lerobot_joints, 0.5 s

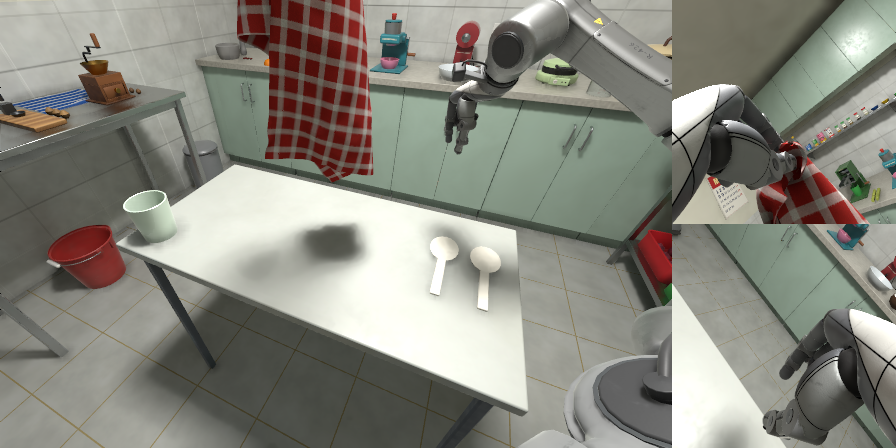R joints 50 88 -23 91 -107 84 -146, 609 -499 271, 0 0 -100, 94 -34 0, 23, tips 14 24 134, 16 78 136, 7 47 80, -11 43 72. L joints 133 21 -62 55 51 -56 58, 658 -214 803, 75 -35 -57, -51 24 -82, 0, tips 20 -57 131, 16 -72 135, 7 -49 68, -11 -46 60. Torso joints 584. Head -21 39. Camera 135 -35 534, 72 -28 -63, -36 -93 0
{"right_j1.pos": 50.2, "right_j2.pos": 87.8, "right_j3.pos": -23.0, "right_j4.pos": 91.2, "right_j5.pos": -106.8, "right_j6.pos": 84.0, "right_j7.pos": -145.6, "right_grip.pos": 22, "right_thumb_x.pos": 14.1, "right_thumb_y.pos": 23.6, "right_thumb_z.pos": 134.5, "right_index_x.pos": 16.3, "right_index_y.pos": 78.4, "right_index_z.pos": 136.0, "right_middle_x.pos": 6.8, "right_middle_y.pos": 47.1, "right_middle_z.pos": 80.3, "right_ring_x.pos": -10.6, "right_ring_y.pos": 43.3, "right_ring_z.pos": 71.5, "left_j1.pos": 133.3, "left_j2.pos": 20.7, "left_j3.pos": -62.2, "left_j4.pos": 55.5, "left_j5.pos": 50.6, "left_j6.pos": -56.4, "left_j7.pos": 58.1, "left_grip.pos": 0, "left_thumb_x.pos": 19.8, "left_thumb_y.pos": -56.5, "left_thumb_z.pos": 131.3, "left_index_x.pos": 16.3, "left_index_y.pos": -72.2, "left_index_z.pos": 135.4, "left_middle_x.pos": 7.0, "left_middle_y.pos": -48.9, "left_middle_z.pos": 67.9, "left_ring_x.pos": -11.1, "left_ring_y.pos": -46.2, "left_ring_z.pos": 60.0, "t1.pos": 584.5, "pan.pos": -21.3, "tilt.pos": 39.0}

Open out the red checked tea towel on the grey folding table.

{"right_j1.pos": 50.2, "right_j2.pos": 87.8, "right_j3.pos": -23.0, "right_j4.pos": 91.2, "right_j5.pos": -106.8, "right_j6.pos": 84.0, "right_j7.pos": -145.6, "right_grip.pos": 22, "right_thumb_x.pos": 13.7, "right_thumb_y.pos": 23.1, "right_thumb_z.pos": 134.3, "right_index_x.pos": 16.1, "right_index_y.pos": 78.4, "right_index_z.pos": 136.0, "right_middle_x.pos": 7.0, "right_middle_y.pos": 47.2, "right_middle_z.pos": 80.7, "right_ring_x.pos": -10.6, "right_ring_y.pos": 43.3, "right_ring_z.pos": 70.8, "left_j1.pos": 132.7, "left_j2.pos": 21.2, "left_j3.pos": -61.5, "left_j4.pos": 56.3, "left_j5.pos": 51.2, "left_j6.pos": -55.6, "left_j7.pos": 57.4, "left_grip.pos": 0, "left_thumb_x.pos": 23.7, "left_thumb_y.pos": -88.5, "left_thumb_z.pos": 109.4, "left_index_x.pos": 24.0, "left_index_y.pos": -29.5, "left_index_z.pos": 114.2, "left_middle_x.pos": 7.0, "left_middle_y.pos": -49.0, "left_middle_z.pos": 67.9, "left_ring_x.pos": -11.0, "left_ring_y.pos": -45.4, "left_ring_z.pos": 60.6, "t1.pos": 584.5, "pan.pos": -21.3, "tilt.pos": 39.0}
